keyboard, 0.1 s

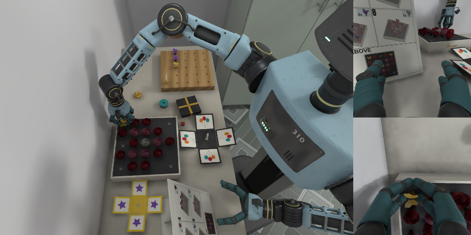R -233 811 494, 0 100 -1, 100 0 7, 0, tips 18 -5 131, 19 9 131, -19 14 130, -19 -18 131. L 162 827 153, -95 26 19, 20 0 98, 112, tips 19 66 131, 19 -66 131, -19 -66 131, -19 66 131. Base. Camera 1642, 0 85 53, 100 1 0

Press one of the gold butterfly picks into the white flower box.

R> r2 thumb 0 2 0 middle 0 -2 0 ring 0 1 -1
